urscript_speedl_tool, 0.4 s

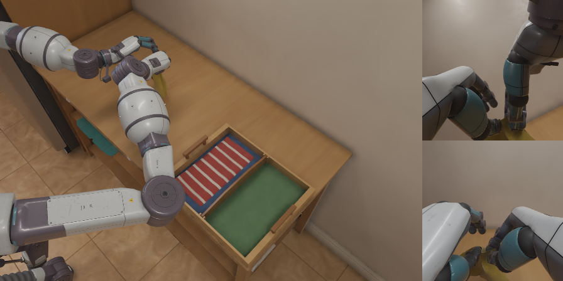R -226 912 1013, -18 82 54, 86 -14 50, 0, tips 20 51 152, 29 69 157, 7 54 151. L -241 889 1051, 63 70 34, -52 70 -48, 26, tips 21 -35 153, 30 -81 155, 6 -81 154. Base. Camera 1114, -1 81 59, 100 1 0

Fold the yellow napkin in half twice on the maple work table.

speedl(in_tool([0.000, 0.000, 0.000, 0.00, 0.00, 0.00]), a=5) # right
rq_move(255) # right
set_thumb([0.000, 0.000, 0.000]) # right
set_index([0.000, 0.000, 0.000]) # right
set_middle([0.000, 0.000, 0.000]) # right
speedl(in_tool([-0.003, -0.001, 0.001, 0.00, 0.00, 0.00]), a=5) # left
rq_move(182) # left
set_thumb([0.002, 0.008, 0.000]) # left
set_index([0.000, -0.008, 0.000]) # left
set_middle([0.000, -0.006, 0.000]) # left
set_base([0.000, 0.000, 0.000])
